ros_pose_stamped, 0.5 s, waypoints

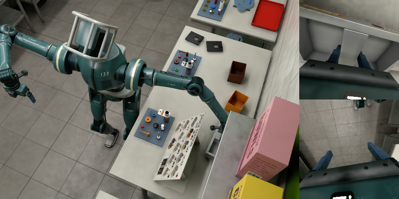R 342 -341 397, 0 0 -100, 0 100 0, 110. L 115 796 53, 5 15 -99, -98 19 -2, 48. Base. Camera 883 565 1679, -49 -16 -86, -29 96 -2
right_pose: {position: {x: 0.3424, y: -0.3406, z: 0.3973}, orientation: {x: 0.000, y: -1.000, z: 0.000, w: 0.002}}
right_gripper: {position: 0.1100}
left_pose: {position: {x: 0.1145, y: 0.7960, z: 0.0525}, orientation: {x: -0.633, y: 0.770, z: 0.045, w: 0.068}}
left_gripper: {position: 0.0481}
base: {forward: 0.0000, left: 0.0000, turn_left: 0.000}

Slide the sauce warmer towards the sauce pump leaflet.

right_pose: {position: {x: 0.3383, y: -0.3413, z: 0.3989}, orientation: {x: 0.000, y: -1.000, z: 0.000, w: 0.000}}
left_pose: {position: {x: 0.0423, y: 0.7790, z: 0.0537}, orientation: {x: -0.649, y: 0.757, z: 0.049, w: 0.051}}
left_gripper: {position: 0.0377}
base: {forward: -0.0002, left: -0.0001, turn_left: 0.001}
